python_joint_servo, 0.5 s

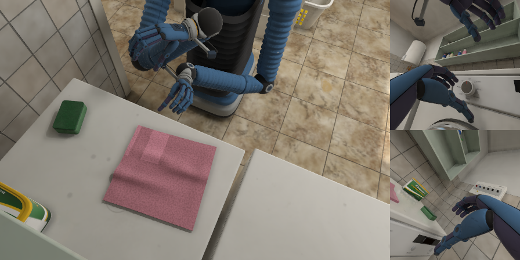R joints 64 2 -49 122 -59 -110 35, 707 -28 919, 67 -47 -58, 47 -33 82, 90, tips 15 -11 143, 23 94 142, 6 94 142, -10 94 138. L joints 31 10 -39 120 101 61 -68, 736 42 747, 99 -11 -7, -13 -68 -72, 81, tips 15 7 141, 23 -90 142, 6 -89 142, -11 -91 137. Torso joints 130. Camera 1138 324 1508, -42 -18 -89, -42 91 2
right.servo_j([1.120, 0.030, -0.848, 2.126, -1.025, -1.915, 0.615])
right.gripper.move(0.090)
right.move_thumb(0.015, -0.011, 0.143)
right.move_index(0.023, 0.094, 0.142)
right.move_middle(0.006, 0.094, 0.142)
right.move_ring(-0.010, 0.094, 0.138)
left.servo_j([0.540, 0.175, -0.687, 2.088, 1.755, 1.061, -1.190])
left.gripper.move(0.081)
left.move_thumb(0.015, 0.007, 0.141)
left.move_index(0.023, -0.090, 0.142)
left.move_middle(0.006, -0.089, 0.142)
left.move_ring(-0.011, -0.091, 0.137)
torso.move(0.130)

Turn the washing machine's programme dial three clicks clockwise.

right.servo_j([1.119, 0.031, -0.848, 2.126, -1.025, -1.915, 0.616])
right.gripper.move(0.091)
right.move_thumb(0.015, -0.012, 0.143)
left.servo_j([0.631, 0.154, -0.734, 2.050, 1.724, 1.293, -1.050])
left.gripper.move(0.082)
left.move_index(0.023, -0.089, 0.142)
left.move_middle(0.006, -0.090, 0.142)
